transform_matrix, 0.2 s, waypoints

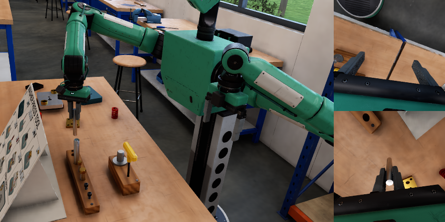R 572 -111 1003, 0 0 -100, 76 -65 0, 15. L 333 418 1172, 0 0 -100, 0 100 0, 110. Base. Camera 970 955 1592, -56 -70 -43, -81 58 11
right matrix: 0.654 0.757 -0.003 0.572 0.757 -0.654 -0.002 -0.111 -0.004 -0.001 -1.000 1.003; gripper: 0.015
left matrix: -1.000 0.000 -0.002 0.333 0.000 1.000 0.000 0.418 0.002 0.000 -1.000 1.172; gripper: 0.110
base: 0.000 0.000 0.000

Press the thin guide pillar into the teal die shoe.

right matrix: 0.654 0.757 -0.002 0.571 0.757 -0.654 -0.001 -0.111 -0.002 -0.001 -1.000 1.003; gripper: 0.000
left matrix: -1.000 0.000 -0.001 0.333 0.000 1.000 0.001 0.418 0.001 0.001 -1.000 1.172
